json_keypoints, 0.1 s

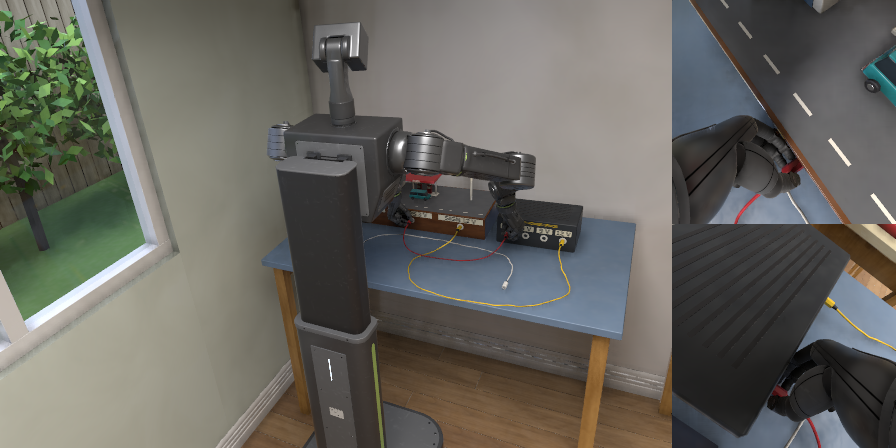R 565 -314 847, 16 42 -89, 1 -91 -42, 13, tips 13 27 105, 20 52 105, 5 52 105, -8 36 47, -18 35 42. L 563 53 846, 18 -66 -73, -4 -74 67, 13, tips 12 -26 105, 21 -52 105, 5 -52 106, -8 -36 47, -18 -35 43. Base. Camera -1128 -675 1806, 76 47 -46, 48 -87 -11
{"right": {"points": [546.0, -364.6, 954.5, 564.5, -299.3, 854.1, 565.0, -329.4, 840.1], "thumb": [13.0, 26.6, 104.6], "index": [19.8, 52.4, 104.6], "middle": [5.5, 52.3, 105.0], "ring": [-8.1, 35.7, 47.1], "little": [-18.4, 35.1, 42.4]}, "left": {"points": [540.4, 132.5, 933.0, 561.9, 40.7, 856.9, 563.1, 65.3, 834.8], "thumb": [12.3, -25.9, 104.8], "index": [20.5, -51.7, 104.6], "middle": [4.9, -51.6, 105.5], "ring": [-8.3, -36.4, 47.2], "little": [-18.2, -35.0, 42.7]}, "base": [0.0, 0.0, 0.000]}

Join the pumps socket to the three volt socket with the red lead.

{"right": {"points": [546.0, -364.7, 954.2, 564.4, -293.7, 856.5, 565.0, -335.2, 837.2], "thumb": [13.0, 17.6, 104.6], "index": [19.8, 59.4, 105.6], "middle": [5.5, 59.3, 105.0], "ring": [-8.1, 33.7, 49.1], "little": [-18.4, 34.1, 43.4]}, "left": {"points": [540.8, 132.4, 932.6, 562.0, 35.8, 860.9, 563.8, 70.0, 830.1], "thumb": [12.3, -16.9, 104.8], "index": [20.5, -59.7, 105.6], "middle": [4.9, -59.6, 105.5], "ring": [-8.2, -36.4, 49.2], "little": [-17.6, -34.2, 43.3]}, "base": [0.2, 0.0, 0.000]}
